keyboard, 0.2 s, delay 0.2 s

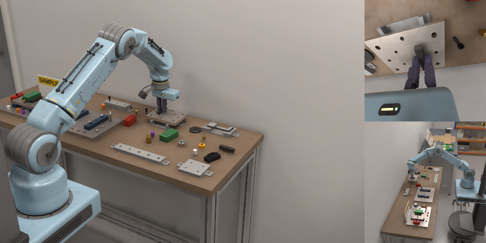R -88 691 1554, 0 100 0, -85 0 52, 11. Base. Camera 743, 0 43 90, 100 0 0

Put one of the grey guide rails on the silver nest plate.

> f1 x11
